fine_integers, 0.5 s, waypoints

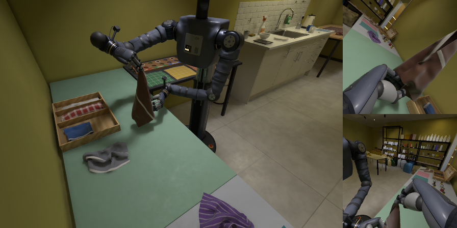R 506 -68 396, -53 24 -81, 6 97 25, 0, tips 10 53 122, 20 43 123, 3 56 129, -12 47 122, -28 49 109. L 464 -80 136, 90 -41 -14, -42 -91 0, 7, tips 15 -35 124, 21 -57 126, 4 -57 126, -13 -57 122, -28 -60 109. Base. Camera 1059 566 732, -63 -48 -61, -62 78 2
50614,-6773,39643,166,-25572,-3434,0,965,5262,12218,1998,4324,12294,284,5568,12853,-1218,4746,12188,-2751,4886,10872,46383,-8019,13612,21332,-4667,18487,731,1476,-3496,12443,2100,-5736,12572,414,-5718,12594,-1278,-5742,12207,-2813,-6030,10933,0,0,0

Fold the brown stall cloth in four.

50605,-6761,39656,169,-25570,-3431,0,1793,7196,11240,1939,3357,11813,458,4189,12143,-1218,4741,12189,-2742,4883,10873,46438,-7937,13596,21350,-4676,18478,0,1483,-4463,12470,2111,-4655,12492,414,-4706,12569,-1280,-4738,12112,-2760,-4870,10946,-21,-3,-1
